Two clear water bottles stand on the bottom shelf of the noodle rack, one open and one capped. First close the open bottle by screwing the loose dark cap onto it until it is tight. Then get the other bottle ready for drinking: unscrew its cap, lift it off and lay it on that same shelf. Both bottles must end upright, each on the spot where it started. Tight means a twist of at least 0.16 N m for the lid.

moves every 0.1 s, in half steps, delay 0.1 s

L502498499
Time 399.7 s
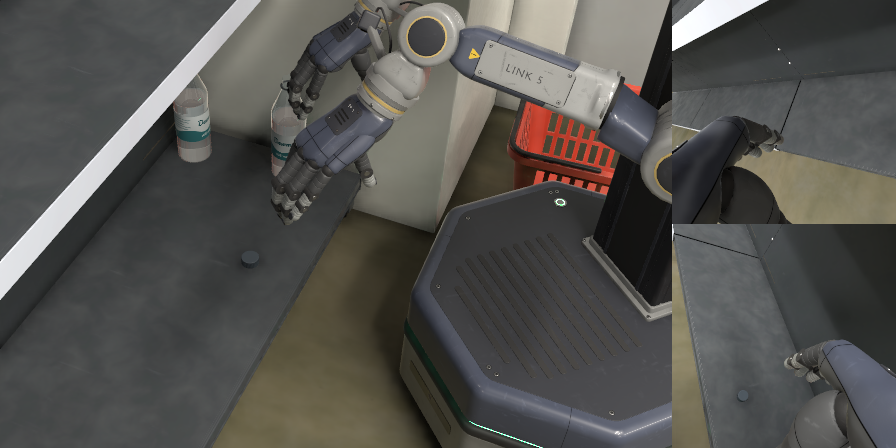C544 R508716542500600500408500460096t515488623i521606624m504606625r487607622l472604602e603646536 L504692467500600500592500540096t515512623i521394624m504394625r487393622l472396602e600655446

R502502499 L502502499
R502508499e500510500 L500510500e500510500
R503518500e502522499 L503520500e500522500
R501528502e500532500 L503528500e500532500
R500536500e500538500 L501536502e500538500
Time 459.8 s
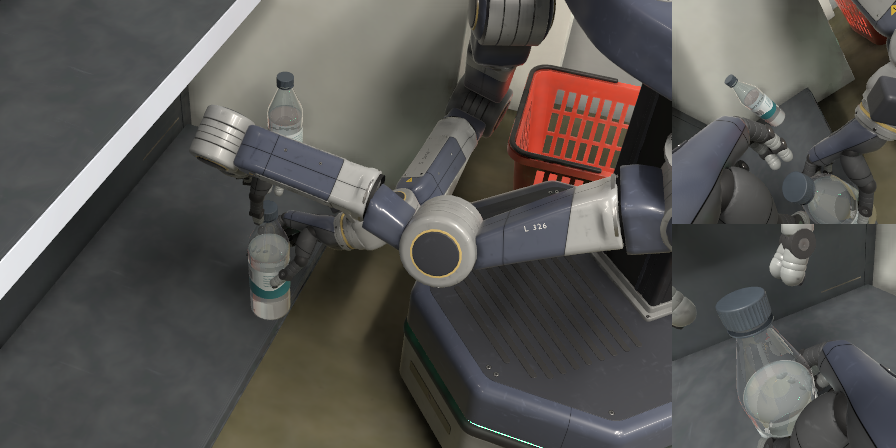C544 R483771508435564460447500585054t515513624i521581625m503584625r487582621l472579609e569737572 L483739510500600500474500404051t515486624i524420625m506420625r490460566l478460560e540699454

L502510499
R501496502501500502500 L502502499
hold
hold
L503498498t500498500i500502500m500501500
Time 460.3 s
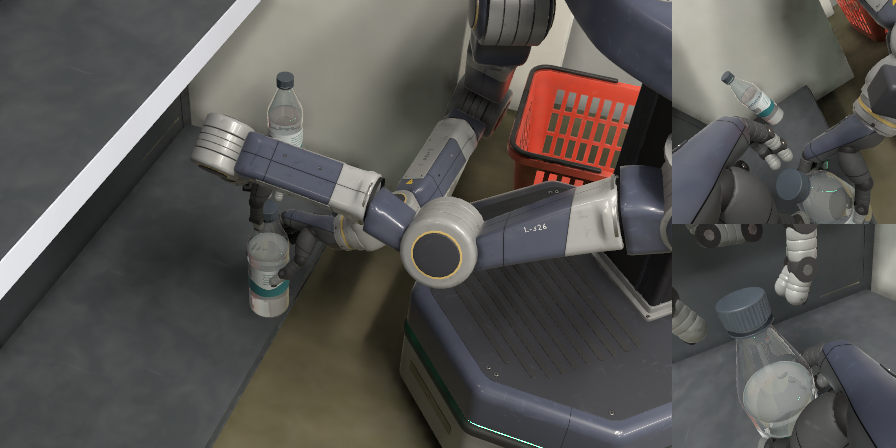C544 R482771508434564461448497585054t515513624i521581625m503584625r487582621l472579609e568738572 L483741510500600500474500404051t515486624i524420625m506420625r490460566l478460560e540700454

L505498497t500495500i500505500m500505500
Li500505500
Lt500495500i500505500m500505500
Lt500496500i500505500m500505500
Lt500496500i500505500m500505500
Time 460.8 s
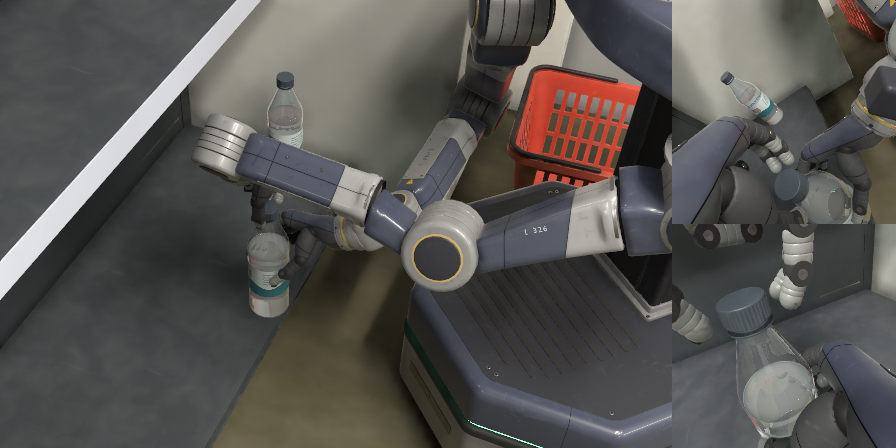C544 R482771508434564461448497585054t515513624i521581625m503584625r487582621l472579609e568738572 L483741509500600500474500404041t515481624i524425626m506425625r490460566l478460560e541701454

Lt500496500i500505500m500505500
Lt500496500i500505500m500505500
Lt500496500i500505500m500505500
Rt500538489m501487497 Lt500496500i500506500m500505500
Lt500495500i500506500m500505500
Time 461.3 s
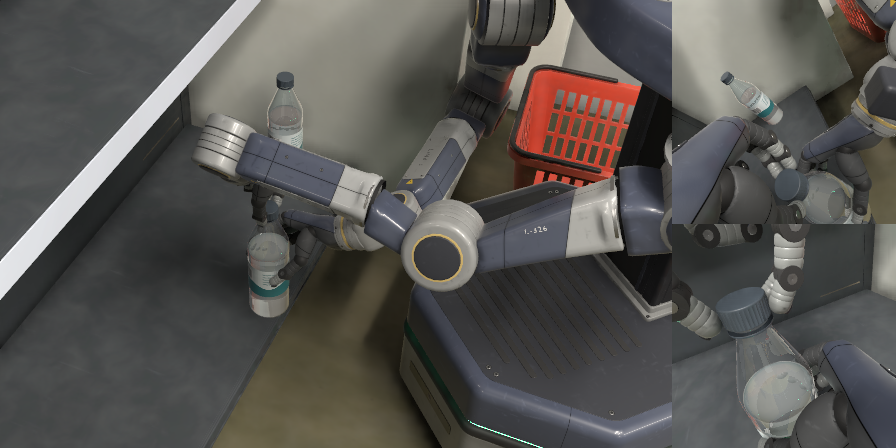C544 R482771508434564461448497585054t515513624i521581625m503584625r487582621l472579609e568738572 L483741509500600500474500404028t515476624i524433626m506433625r490460566l478460560e541701454

Lt500501500i500501500m500505500
Lm500502500
Lt501484496i499509497m500505497r500500499l501500499
Lt503469490i498516495m500510495r500500497l501500497
Lt502473492i498514496m500509496
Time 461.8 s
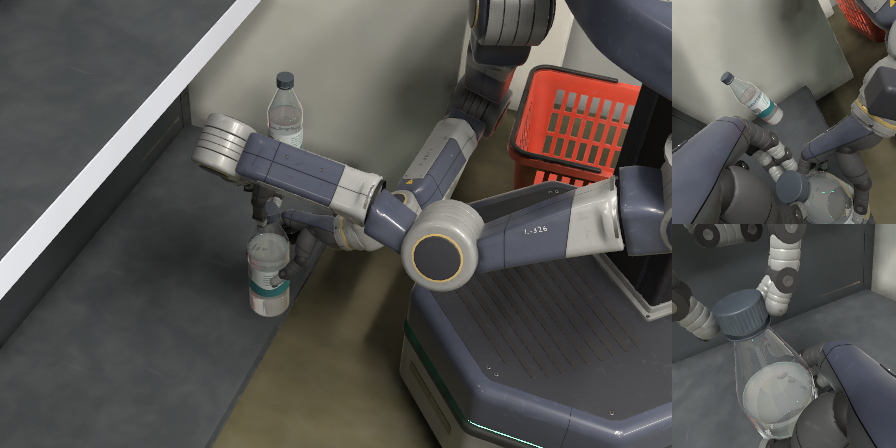C544 R482771508434564461448498585054t513513624i521580625m504584625r487582621l472579609e568738572 L483741509500600500474500404025t515476625i524435626m506437625r490460566l479460560e541701454

Lt502474491i497515495m499509496r500500497
Rt503538490r500494500 Lt502473491i497516495m499510496r500500497l500500498
Ll500500498
Lr500500497l500500498
Lr500500497l501499498
